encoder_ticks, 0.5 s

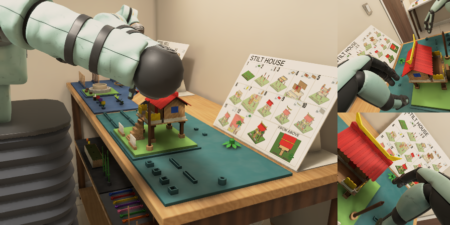R joints 58 45 -58 139 84 -135 138, 378 -98 190, 3 1 -100, 100 -1 3, 81, tips 13 -11 103, 20 85 106, 5 89 105. L joints 41 48 -14 104 117 -97 23, 468 177 241, -18 -26 -95, -61 78 -10, 30, tips 12 -18 105, 18 -61 105, 4 -60 106. Torso joints 303. Base. Camera 77 -902 388, 40 87 -28, 91 -41 0
2708,2562,1391,3625,3005,517,3613,81,13,-11,103,20,85,106,5,89,105,2512,2599,1883,3226,3379,948,2314,30,12,-18,105,18,-61,105,4,-60,106,303,0,0,2048

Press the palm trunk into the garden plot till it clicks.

2666,2554,1377,3611,2928,551,3572,49,13,9,105,20,69,106,5,68,105,2512,2599,1883,3225,3379,948,2314,30,13,-19,105,18,-60,105,4,-60,106,303,0,0,2048
